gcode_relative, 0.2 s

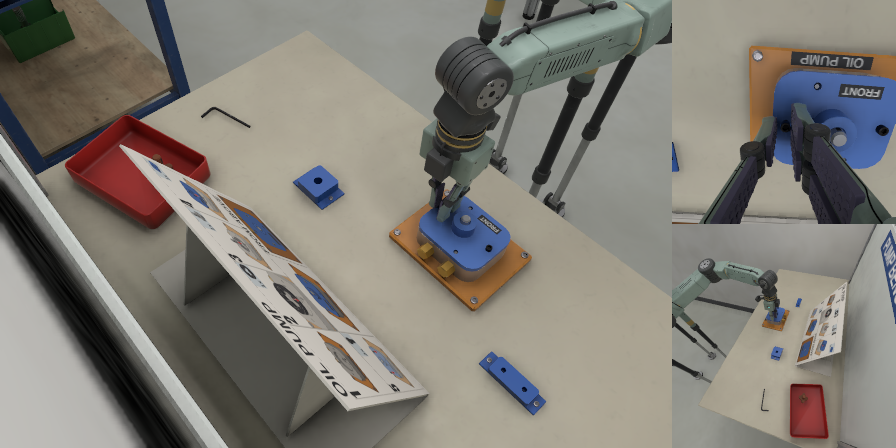R 738 275 76, 0 0 -100, -10 100 0, 13. Base. Camera 1191 578 766, -36 -45 -82, -78 63 -1

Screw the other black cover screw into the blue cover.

G91 G1 X-0.8 Y-0.7 Z-0.1 A0.1 B0.0 C24.9 S13.0
